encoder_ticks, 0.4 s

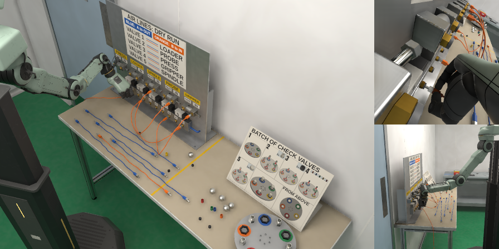R joints 2 36 50 -35 -93 121, 693 -147 64, 20 -5 -98, -47 -88 -5, 0, tips 22 42 129, 24 67 131, 8 55 76, -14 52 68. Torso joints 792. Base. Camera -844 -903 1464, 69 18 -70, 25 -97 0
2068,2461,2615,1651,992,3424,0,22,42,129,24,67,131,8,55,76,-14,52,68,792,0,0,2048

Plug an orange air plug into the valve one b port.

2069,2463,2610,1651,995,3424,0,25,61,119,28,49,119,8,55,76,-14,51,67,792,0,0,2048
